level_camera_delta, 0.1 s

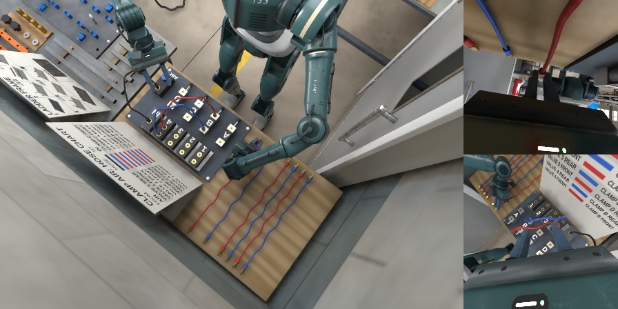R -232 899 408, 23 78 -58, -93 0 -37, 43. L 101 1159 278, 47 64 61, -79 0 62, 12. Base. Camera 1208, 0 98 19, 100 0 0

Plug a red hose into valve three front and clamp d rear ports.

R500500500 L492474490496500503488 B500500500
